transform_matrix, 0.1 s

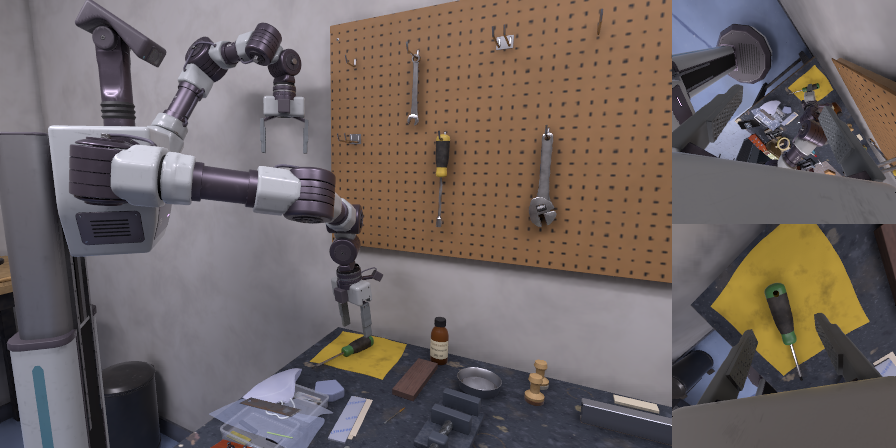R 585 -16 70, 15 7 -99, 40 -92 0, 76. L 431 166 542, -3 -4 -100, 99 -16 -2, 104. Camera 285 -972 521, 25 95 -17, 97 -25 -1
right matrix: 0.905 0.398 0.153 0.585 0.392 -0.917 0.068 -0.016 0.167 -0.001 -0.986 0.070; gripper: 0.076
left matrix: 0.160 0.987 -0.031 0.431 0.986 -0.161 -0.038 0.166 -0.043 -0.025 -0.999 0.542; gripper: 0.104

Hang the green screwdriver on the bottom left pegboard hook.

right matrix: 0.904 0.398 0.155 0.584 0.392 -0.917 0.069 -0.016 0.169 -0.001 -0.986 0.060; gripper: 0.054
left matrix: 0.160 0.987 -0.031 0.430 0.986 -0.161 -0.038 0.166 -0.042 -0.025 -0.999 0.542
